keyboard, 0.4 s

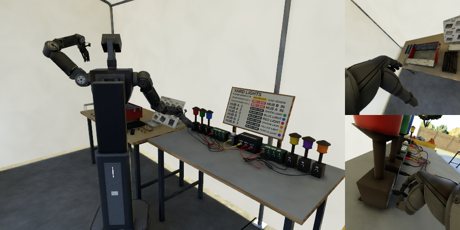R 175 710 2011, 41 89 19, 52 -5 -85, 3, tips 14 27 90, 17 47 92, 6 38 53, -8 36 47, -18 35 43. L -740 109 2046, 0 100 0, 4 0 -100, 81, tips 13 10 103, 18 -89 104, 3 -90 105, -11 -90 102, -24 -88 86. Base. Camera 1570, 0 28 96, 100 0 0

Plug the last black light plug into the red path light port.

R> z7 thumb 0 -5 1 index -1 6 0
